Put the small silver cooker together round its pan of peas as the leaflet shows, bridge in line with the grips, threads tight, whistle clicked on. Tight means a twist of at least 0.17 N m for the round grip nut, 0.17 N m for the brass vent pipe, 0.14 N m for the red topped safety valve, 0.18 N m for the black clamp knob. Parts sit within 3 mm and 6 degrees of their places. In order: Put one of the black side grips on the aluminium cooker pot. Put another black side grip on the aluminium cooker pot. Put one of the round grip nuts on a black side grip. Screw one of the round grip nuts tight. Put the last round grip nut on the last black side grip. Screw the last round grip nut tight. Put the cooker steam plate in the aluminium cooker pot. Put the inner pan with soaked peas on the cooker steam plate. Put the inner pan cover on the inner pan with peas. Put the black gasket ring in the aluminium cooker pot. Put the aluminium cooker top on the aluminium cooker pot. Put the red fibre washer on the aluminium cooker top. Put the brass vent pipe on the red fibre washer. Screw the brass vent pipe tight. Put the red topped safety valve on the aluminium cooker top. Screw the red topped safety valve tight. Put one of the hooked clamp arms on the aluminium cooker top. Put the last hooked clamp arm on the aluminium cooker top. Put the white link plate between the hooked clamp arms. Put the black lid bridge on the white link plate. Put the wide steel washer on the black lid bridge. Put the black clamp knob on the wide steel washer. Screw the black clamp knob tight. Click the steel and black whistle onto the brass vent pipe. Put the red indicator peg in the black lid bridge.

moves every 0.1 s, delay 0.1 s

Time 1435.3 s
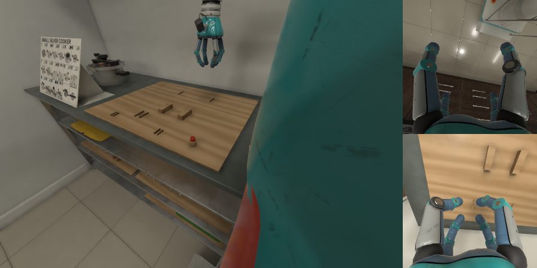C538 R508529387500600499463501593036t500474622i523500622m500524622r477500622e575477359 L416541194500600499586501550126t500573623i573500623m500427623r427500623e408471124 E440538

R492520465t500502500i495500499m500496499r505500499
R493519465500501500500t500507498i488500496m500489496r511500496
R493518465t500501500i499500500m500499500r501500500
R492517465500501500500t500498501i506500502m500505502r494500502
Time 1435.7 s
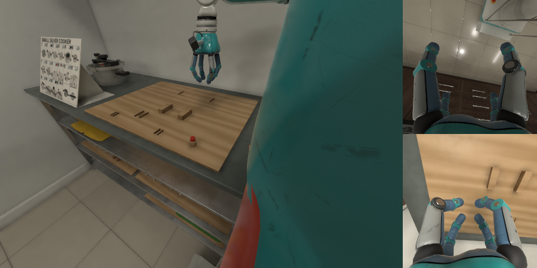C538 R505538372500600499464501593030t500477622i519500621m500520621r481500621e576481358 L416541194500600499586501550126t500573623i573500623m500427623r427500623e408471124 E440538

R492517466
R493517467499501500500
R493518466
R493518464500501501500
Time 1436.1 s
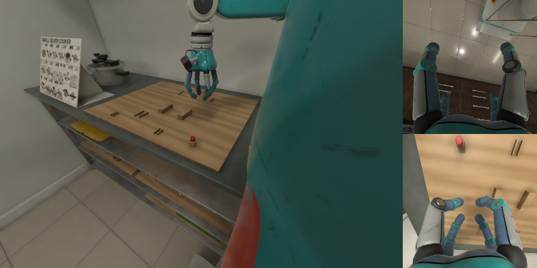C538 R501546357500600499465501594035t500475623i524500623m500524622r476500623e574489358 L416541194500600499586501550126t500573623i573500623m500427623r427500623e408471124 E440538

R493517463
R493517463500501500500
R492516465
R493512472500501500500
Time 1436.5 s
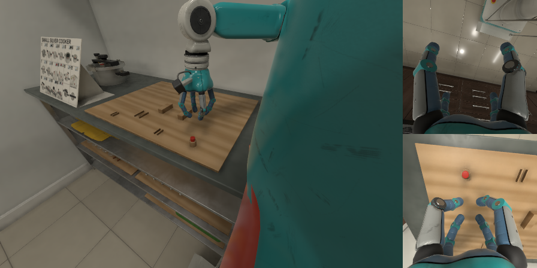C538 R498555342500600499466501594036t500475623i524500623m500524623r475500623e569500357 L416541194500600499586501550126t500573623i573500623m500427623r427500623e408471124 E440538

R496508481
R499503490
hold
hold
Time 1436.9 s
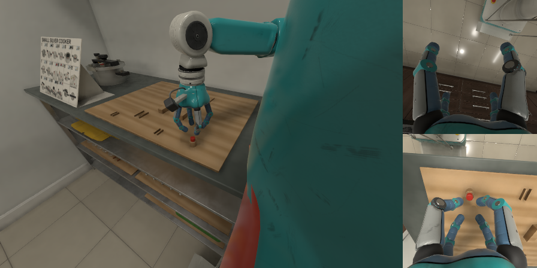C538 R496559333500600499467500595036t500475623i524500623m500524623r475500623e565507355 L416541194500600499586501550126t500573623i573500623m500427623r427500623e408471124 E440538

hold
hold
R500499500t500501500i498500500m500499500r502500500
R500500500t500506498i491500497m500492497r509500497
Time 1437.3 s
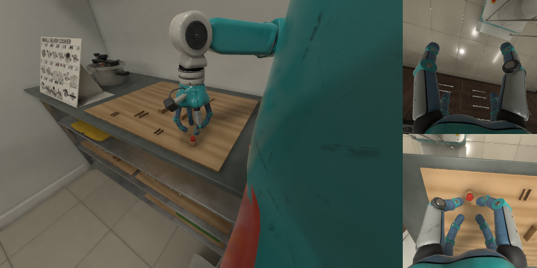C538 R496559333500600499467501594036t500475623i524500623m500524623r475500623e565507355 L416541194500600499586501550126t500573623i573500623m500427623r427500623e408471124 E440538

R500501499t500501500i498500500m500498500r502500500
R501502499t500506498i490500496m500490497r510500496
R501502499t500500502i502500502m500501502r498500502
R500503498t500503500i495500499m500496499r505500499
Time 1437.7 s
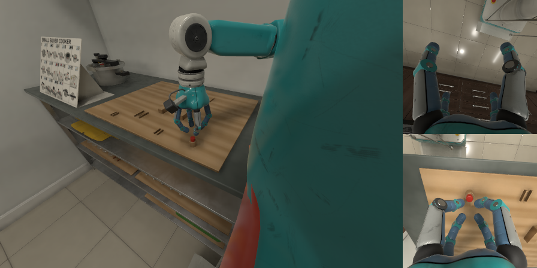C538 R496560333500600499467501594028t500478622i519500622m500520622r481500622e565507355 L416541194500600499586501550126t500573623i573500623m500427623r427500623e408471124 E440538

R499503497t500497501i504500502m500504502r496500502
R499503498t500499500i503500501r497500501
R500503498
R500504498499500500500
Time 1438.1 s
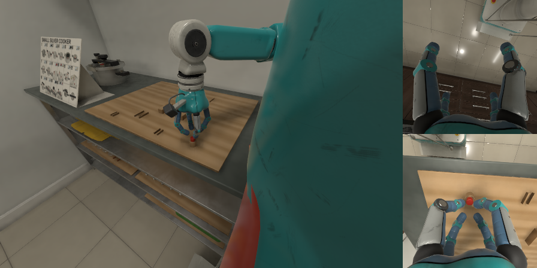C538 R495562332500600499467501595028t500479623i519500622m500520622r481500622e564509355 L416541194500600499586501550126t500573623i573500623m500427623r427500623e408471124 E440538

R500504498
R500504498
R500504498i501500500
R501504499
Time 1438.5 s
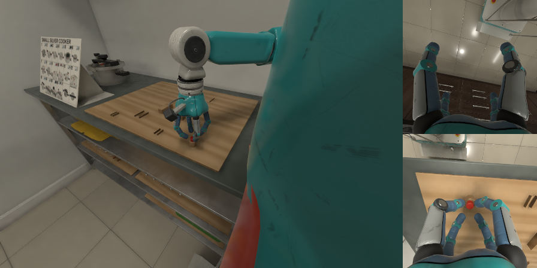C538 R495565331500600498467502594029t500479623i521500623m500521623r479500623e564510354 L416541194500600499586501550126t500573623i573500623m500427623r427500623e408471124 E440538

R501504499
R501503500
R501501500
R501500499
